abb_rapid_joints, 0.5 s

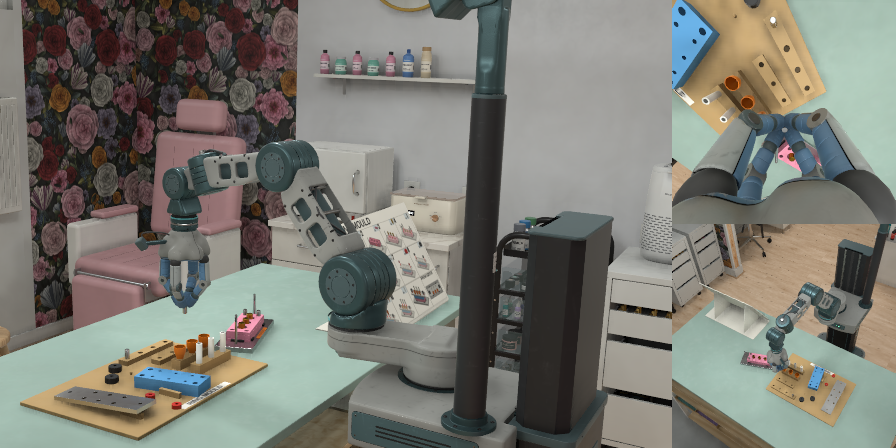R joints -11 16 33 77 0 70 69, 678 -9 979, 1 0 -100, 28 -96 0, 4, tips 0 -10 158, 12 0 157, 0 13 158, -12 0 158. Torso joints 593. Base. Camera -502 1385 1522, 49 -85 -20, -86 -50 3
MoveAbsJ [-10.8,15.9,32.9,77.1,0.0,69.5,68.8], vmax, fine, tool0;
g_MoveTo 4.2;
Set_thumb [0.0,-10.2,157.9];
Set_index [11.7,0.0,157.5];
Set_middle [0.0,13.0,158.0];
Set_ring [-11.8,0.0,157.6];
Set_torso [592.7];
Set_base [0.0,0.0,0.0];

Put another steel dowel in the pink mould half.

MoveAbsJ [-4.9,22.5,23.1,91.8,-0.4,65.1,58.4], vmax, fine, tool0;
g_MoveTo 0.0;
Set_thumb [0.0,0.6,152.1];
Set_index [-3.4,0.0,149.4];
Set_middle [-1.0,-3.9,148.1];
Set_ring [4.2,0.0,148.6];
